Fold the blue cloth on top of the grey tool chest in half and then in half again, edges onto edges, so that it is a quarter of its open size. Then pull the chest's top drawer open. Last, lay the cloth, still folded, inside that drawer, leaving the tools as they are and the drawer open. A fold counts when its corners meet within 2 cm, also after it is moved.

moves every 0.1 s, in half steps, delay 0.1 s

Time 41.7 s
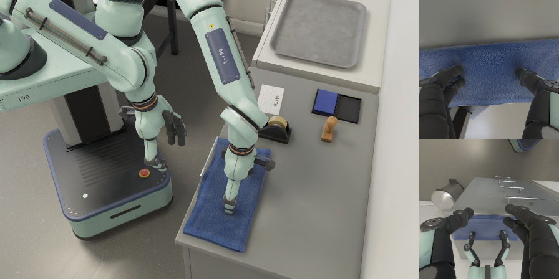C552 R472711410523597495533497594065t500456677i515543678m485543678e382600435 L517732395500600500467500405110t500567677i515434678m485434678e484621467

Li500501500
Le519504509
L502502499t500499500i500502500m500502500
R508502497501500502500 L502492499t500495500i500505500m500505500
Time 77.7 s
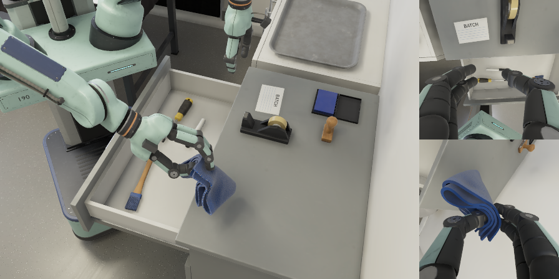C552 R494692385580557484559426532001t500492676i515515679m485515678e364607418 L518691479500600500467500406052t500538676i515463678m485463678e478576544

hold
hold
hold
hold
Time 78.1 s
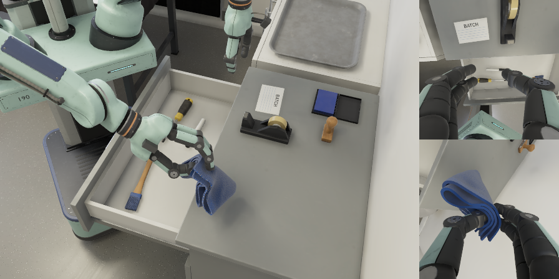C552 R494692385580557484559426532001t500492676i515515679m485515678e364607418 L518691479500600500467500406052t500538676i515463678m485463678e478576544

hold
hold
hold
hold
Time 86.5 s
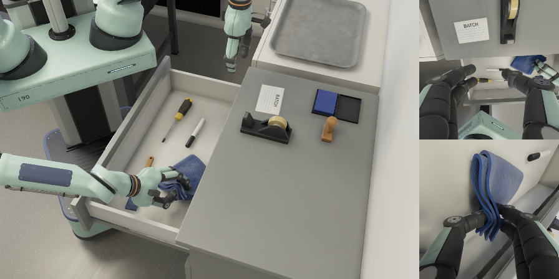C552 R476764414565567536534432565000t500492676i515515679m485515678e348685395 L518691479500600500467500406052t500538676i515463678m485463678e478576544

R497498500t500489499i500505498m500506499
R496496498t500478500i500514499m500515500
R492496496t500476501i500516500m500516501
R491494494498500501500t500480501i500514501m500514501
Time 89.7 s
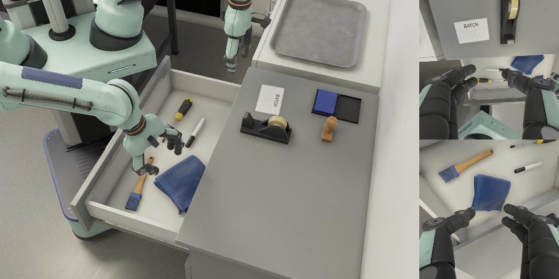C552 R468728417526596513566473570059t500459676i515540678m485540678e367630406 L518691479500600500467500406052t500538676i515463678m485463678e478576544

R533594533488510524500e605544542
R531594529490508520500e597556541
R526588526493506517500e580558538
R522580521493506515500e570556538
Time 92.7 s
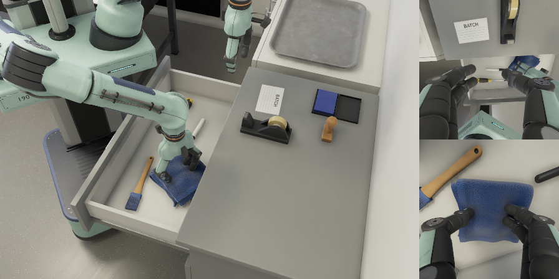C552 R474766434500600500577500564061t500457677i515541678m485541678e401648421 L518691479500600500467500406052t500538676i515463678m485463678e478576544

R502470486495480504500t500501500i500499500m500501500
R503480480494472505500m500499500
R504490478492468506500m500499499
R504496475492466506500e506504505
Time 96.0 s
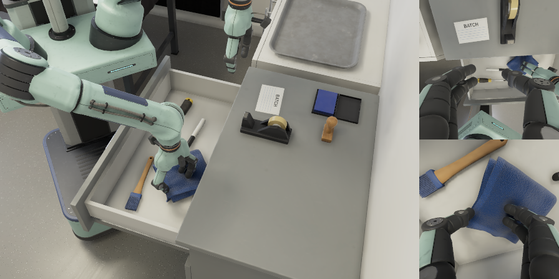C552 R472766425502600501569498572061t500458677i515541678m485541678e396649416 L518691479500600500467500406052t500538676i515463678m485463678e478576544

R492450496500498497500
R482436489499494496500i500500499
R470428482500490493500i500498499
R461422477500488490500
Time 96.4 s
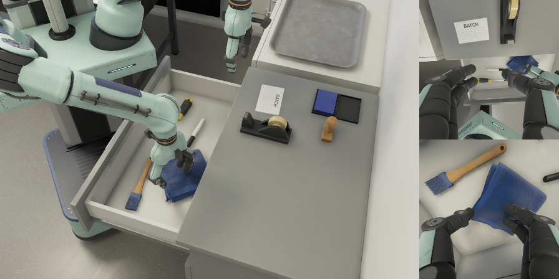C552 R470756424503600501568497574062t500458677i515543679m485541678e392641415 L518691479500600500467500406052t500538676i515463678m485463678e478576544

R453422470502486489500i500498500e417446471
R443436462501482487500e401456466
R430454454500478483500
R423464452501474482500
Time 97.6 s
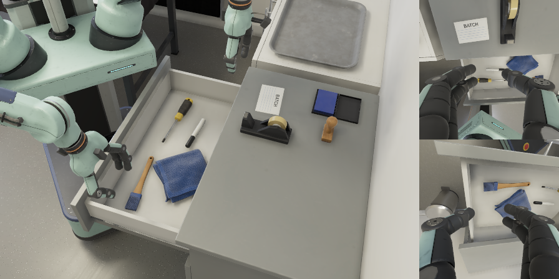C552 R435730402533594508530482594061t500458677i515541678m485541678e333625402 L518691479500600500467500406052t500538676i515463678m485463678e478576544

hold
Rt500501500i500499500
R509504509500496503500t500505500i500495500m500496501
R522510521498494504500
R540516538496490508500t500505500i500495500m500495500
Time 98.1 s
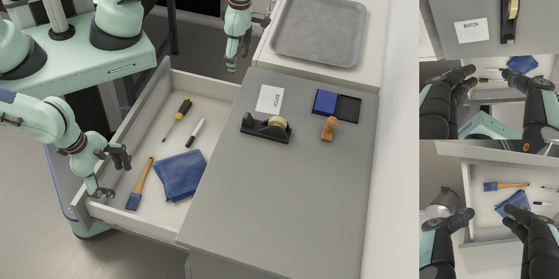C552 R436730402533594508529482594059t500459677i515540678m485541678e334625401 L518691479500600500467500406052t500538676i515463678m485463678e478576544

R554520550494484512500t500504500i500496500m500495500
R564524557492482513500t500506499i500495499m500495499
R567526562492480513500t500501500i500499500m500499500
R569526564492480513500t500501500i500499500m500499500e610518522
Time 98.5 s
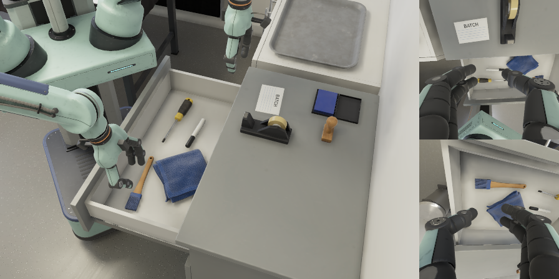C552 R446734412525597508520487597047t500465677i515534678m485535678e350626403 L518691479500600500467500406052t500538676i515463678m485463678e478576544

R569528564491480514500m500499500e610522529
R566532563491480514500e610524536
R565536562491480514500e609528542
R560548555492480513500
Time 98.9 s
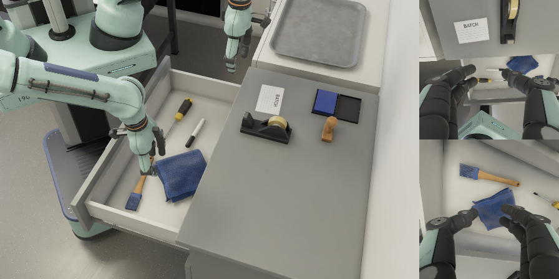C552 R461741426513599505506494600046t500466677i515533678m485534678e374630408 L518691479500600500467500406052t500538676i515463678m485463678e478576544

R554562547494482512500
R545568539493484510500
R538566532494486509500
R525560521496492505500
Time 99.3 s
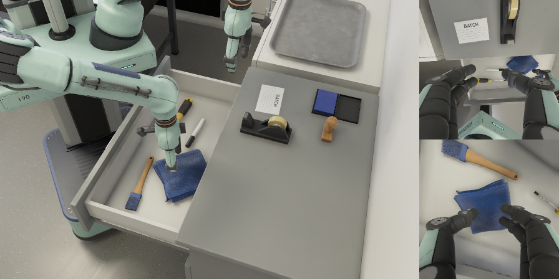C552 R472753436503600501492499600045t500466677i515533678m485533678e395640418 L518691479500600500467500406052t500538676i515463678m485463678e478576544

R511554509497496502500
R502540503
R501528502
R500514497
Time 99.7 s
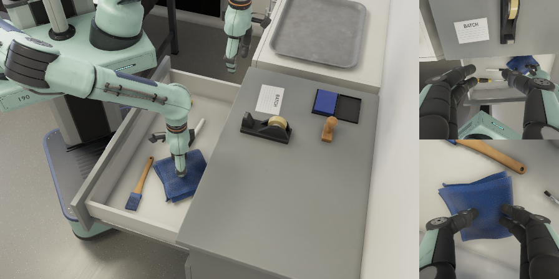C552 R475765439500600499488501599045t500466677i515533678m485533678e403648422 L518691479500600500467500406052t500538676i515463678m485463678e478576544

R498506494502502499500
R496502488500506500500
R496500481500508500500t500499500
R496500474500510500500e488508487
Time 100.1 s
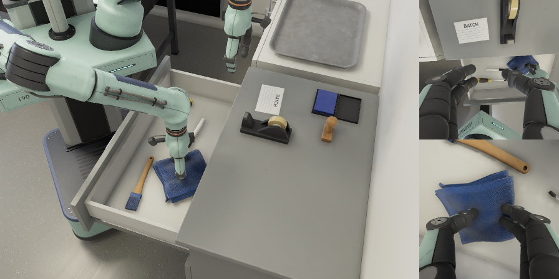C552 R475766437500600499490501599044t500466677i515533678m485533678e402649422 L518691479500600500467500406052t500538676i515463678m485463678e478576544

R495502466500512500500
R494502465500514500500t500498500
R494500465500514500500
R494500465500514500500
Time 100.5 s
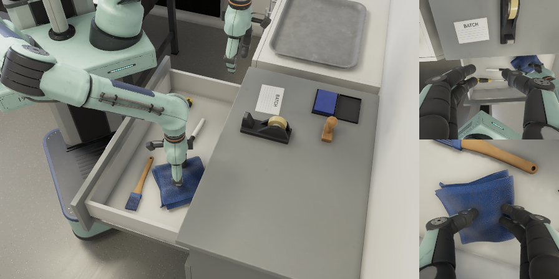C552 R474766431500600499498501600044t500466676i515533678m485533678e400650419 L518691479500600500467500406052t500538676i515463678m485463678e478576544

R493502463500514500500m500500501
R494502467500514500500
R497500475500510500500
R497500482500506500500t500498501
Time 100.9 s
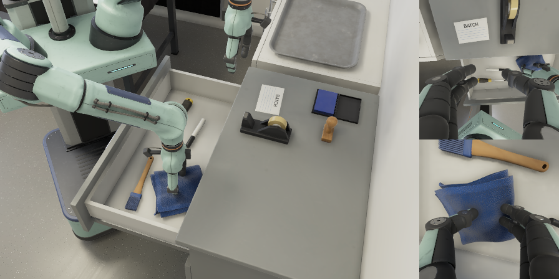C552 R473766424500600499509501600045t500466676i515533678m485533678e398650417 L518691479500600500467500406052t500538676i515463678m485463678e478576544

R497500490500504500500
R499488496
R501472502497502500500
R505470524488500501500m500500499
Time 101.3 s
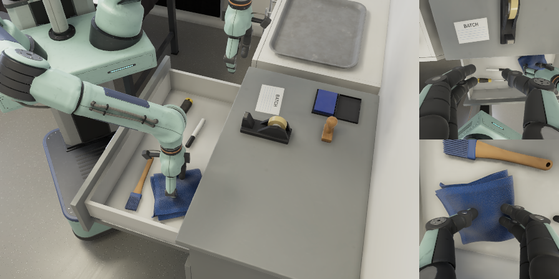C552 R472765421500600499512501599046t500465677i515533678m485533679e397650416 L518691479500600500467500406052t500538676i515463678m485463678e478576544

R508480549480500502500t500501500
R510490555478500504500
R508496546481500501500e538484542
R504500526488500501500
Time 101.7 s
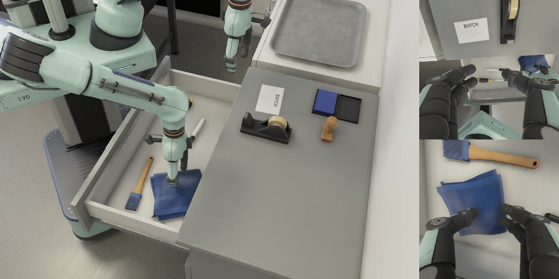C552 R474761429499599488512512598046t500465677i515533678m485533678e402642424 L518691479500600500467500406052t500538676i515463678m485463678e478576544

R501500512
hold
R500500500
hold
R501502502496496501500
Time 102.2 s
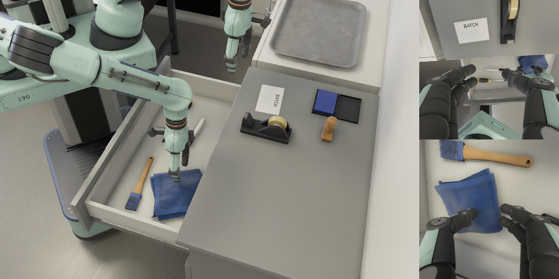C552 R475761432498598482512518598046t500465677i515533678m485533678e405641427 L518691479500600500467500406052t500538676i515463678m485463678e478576544

R501506504493490500500
R501508509490486500500
R502508506490486500500
R502508506490486500500
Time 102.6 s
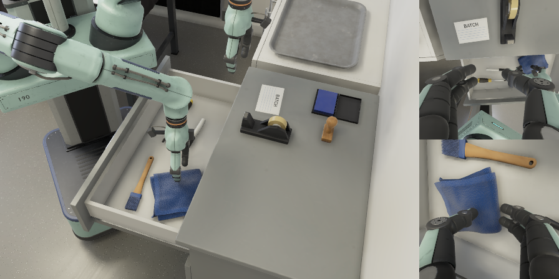C552 R475762433499598478506522597046t500465677i515533678m485533678e407641429 L518691479500600500467500406052t500538676i515463678m485463678e478576544

R500508507490486500500
R500508507488486501500
R502508506487484499500
R502512503490486500500
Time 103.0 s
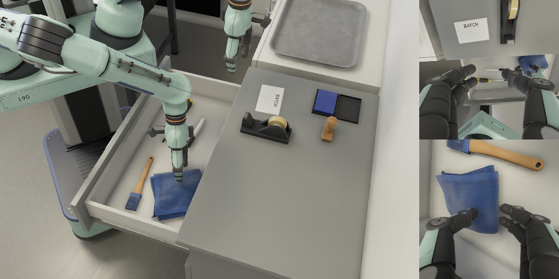C552 R475764434502596470496530595046t500465677i515533678m485533678e410640433 L518691479500600500467500406052t500538676i515463678m485463678e478576544

R502516499492490499500
R503516493496492501500
R502512486500496500500
R501508484508500501500
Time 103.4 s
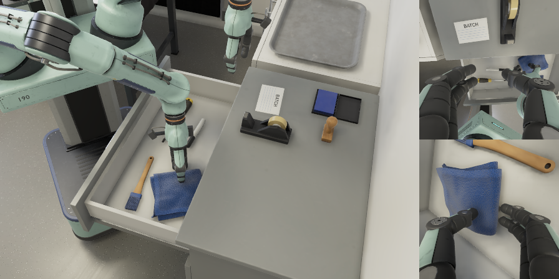C552 R476767434504594465488535593046t500465677i515533678m485533678e412641436 L518691479500600500467500406052t500538676i515463678m485463678e478576544

R500506490518500501500
R501504494521500502500
R500504497518500501500
R500502497511500502500t500500499
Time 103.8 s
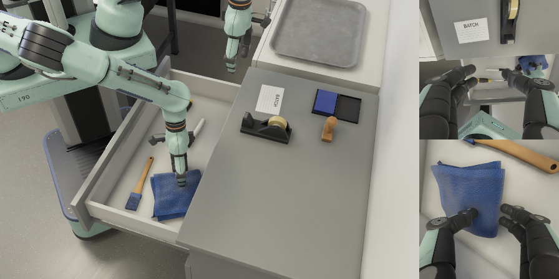C552 R476768432504597475488526596046t500465677i515533678m485533678e409643430 L518691479500600500467500406052t500538676i515463678m485463678e478576544

hold
hold
hold
R499500498503500500500i500499500
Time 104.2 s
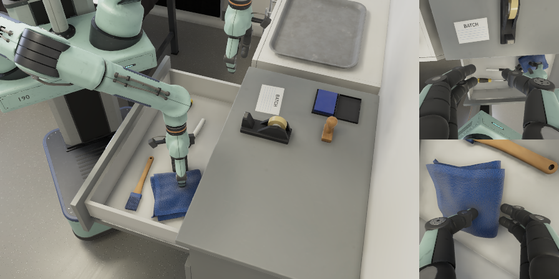C552 R476768431503598479487521597046t500465676i515533678m485533678e407645428 L518691479500600500467500406052t500538676i515463678m485463678e478576544

R501496494508500501500t500504500i500496500m500496500
R500494490516500501500i500495500
R500492490522500504500i500495500m500496500
R502492489530500503500t500504500i500495500m500496500
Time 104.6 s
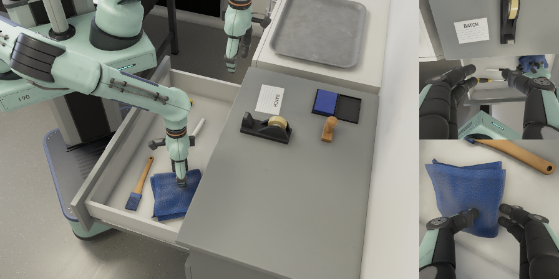C552 R476767430502599487487513598039t500468676i515529678m485530678e405646425 L518691479500600500467500406052t500538676i515463678m485463678e478576544

R501494487535500504500i500495500m500496500
R501494484538500505500t500504500i500495500m500496500
R501494487536500506500t500504501i500495500m500496500
R502496489530500503500i500495500m500496500
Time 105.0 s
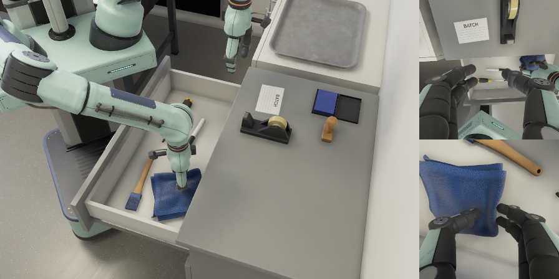C552 R477765428499599512487488598031t500472676i515524678m485526678e400653418 L518691479500600500467500406052t500538676i515463678m485463678e478576544

R501500492520500503500t500504500i500495500m500496500
R500502493t500505500i500495500m500496500
R500504497497500500500t500505500i500495500m500496500e498508497
R500504497489500498500t500504500i500495500m500496500e496494498
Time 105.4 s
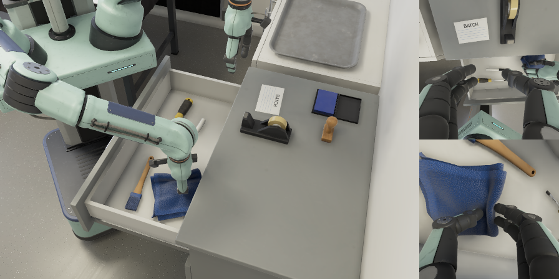C552 R477765427497597523487477596021t500477676i515519678m485522678e399660416 L518691479500600500467500406052t500538676i515463678m485463678e478576544

R499504498483500497500t500504500i500495500m500496500
R500502500484500499500t500504500i500494500m500496500
R500502500490500500500t500504500i500494499m500496500
Rt500504500i500494499m500495500
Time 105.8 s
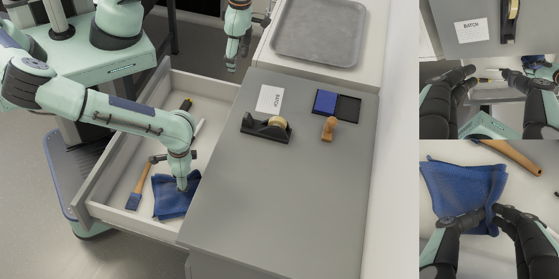C552 R477765426498599513487487598012t500481676i515514679m485518678e398657417 L518691479500600500467500406052t500538676i515463678m485463678e478576544

Rt500505500i500493499m500495500
Rt500505500m500495500
Rt500505500i500493499m500494500
Rt500500499i500498499m500494500
Rt500500499m500493499
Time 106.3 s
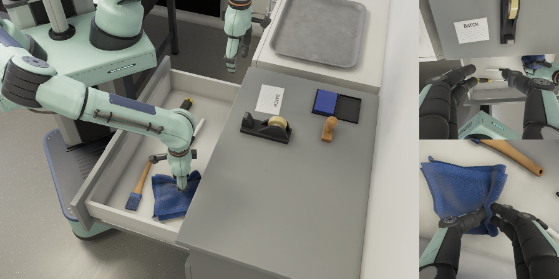C552 R477765426498599512487488598007t500484678i515512679m485514679e399656417 L518691479500600500467500406052t500538676i515463678m485463678e478576544

Rm500492499
Rm500492499
Rm500492499
Rt500513495i500489496m500490495
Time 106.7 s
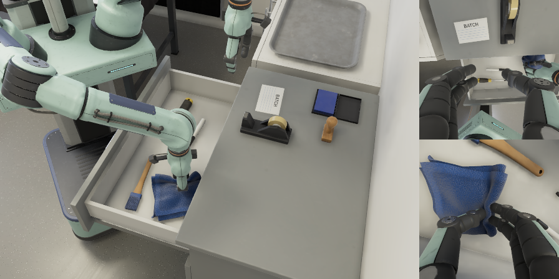C552 R477765426498599512487488598006t500482677i515512679m485509680e399656417 L518691479500600500467500406052t500538676i515463678m485463678e478576544

Rt500525489i500480491m500481490
Rt500534482i500473486m500474485
hold
hold
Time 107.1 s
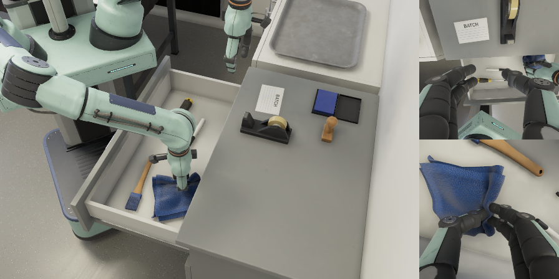C552 R477765426498599512487488598000t500485676i515508678m485506678e399656417 L518691479500600500467500406052t500538676i515463678m485463678e478576544

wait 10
R500500500
R499492498496502498500
R499482496490502497500
R499472491485502496500
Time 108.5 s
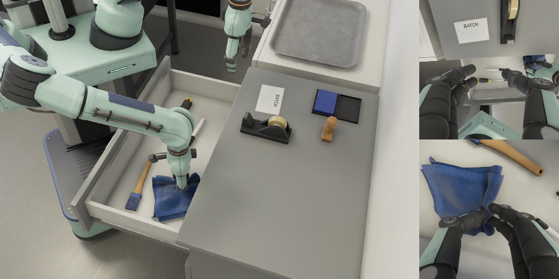C552 R477764426499599510488490599000t500486676i515507677m485506678e398655417 L518691479500600500467500406052t500538676i515463678m485463678e478576544

R497466490483504493500
R497460485484506492500
R493460483484508492500i500477488
R491462481486510491500
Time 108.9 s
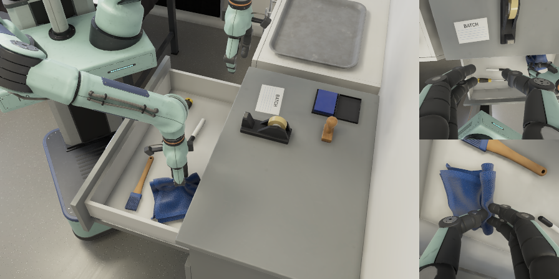C552 R476757423504600498491502600000t500486676i515507677m485506678e396645417 L518691479500600500467500406052t500538676i515463678m485463678e478576544

R493464483489510491500
R490464480489510491500
R490464480489510491500
R488466479489510491500
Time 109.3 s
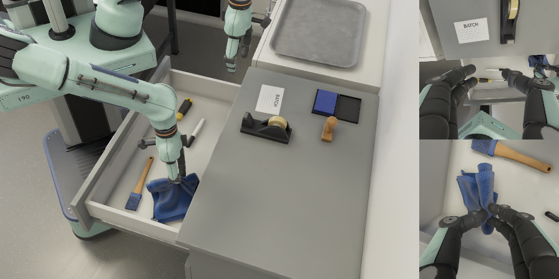C552 R474749418511599488499512599000t500486676i515506677m485506678e392635417 L518691479500600500467500406052t500538676i515463678m485463678e478576544

R489468481489510491500
R491474484490508493500
R492482489492506496500e487484499
R495492494496504498500e492494499
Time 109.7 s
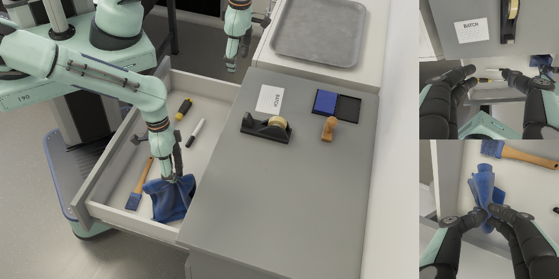C552 R472743414516597480506519598000t500486676i515506677m485506678e388627418 L518691479500600500467500406052t500538676i515463678m485463678e478576544

hold
hold
hold
hold
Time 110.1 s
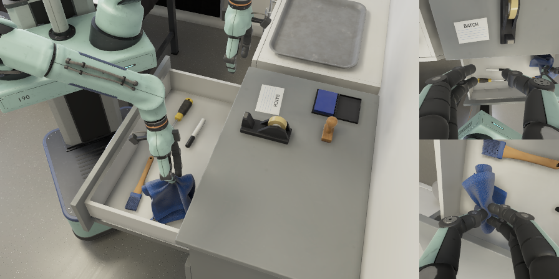C552 R472742414516596479508520598000t500486676i515506677m485506678e387627418 L518691479500600500467500406052t500538676i515463678m485463678e478576544

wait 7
R496488498502500499500
R495474496503500498500
R494458495506502495500
R493446493508502494500
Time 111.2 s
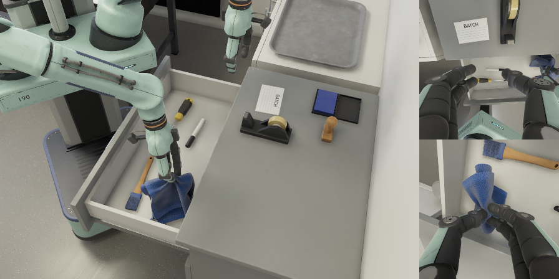C552 R471740413517596480508519598000t500486676i515506677m485506678e385625417 L518691479500600500467500406052t500538676i515463678m485463678e478576544

R490438490510502493500
R490436493510502493500
R490436493509502491500
R492436496507500493500e453478490
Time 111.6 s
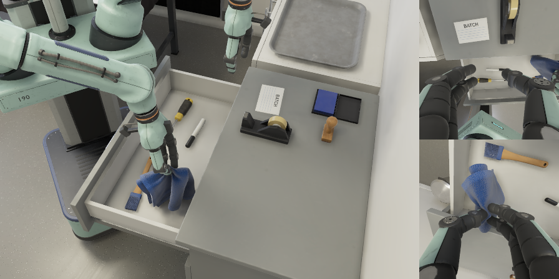C552 R470727412521597486510512599000t500486676i515506677m485506678e376619415 L518691479500600500467500406052t500538676i515463678m485463678e478576544

R493434497507500493500
R492434499506502491500
R492434503506502491500
R491434501506502491500
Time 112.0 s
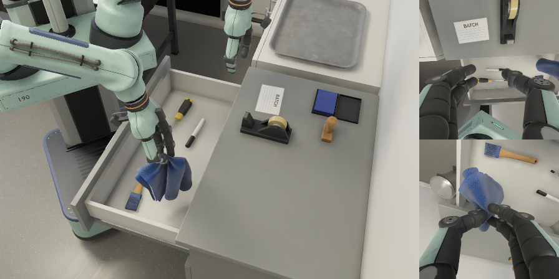C552 R468713412528596490511507599000t500486676i515506677m485506678e367614414 L518691479500600500467500406052t500538676i515463678m485463678e478576544

R493434500506500491500
R493436500504500492500
R494444502505502494500
R496452501505502494500
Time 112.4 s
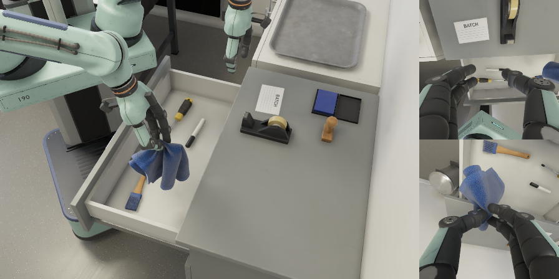C552 R467699412534594493512503599000t500486676i515506677m485506678e358608416 L518691479500600500467500406052t500538676i515463678m485463678e478576544

R497466500
R497476500502500496500e488498497
R498488501
hold
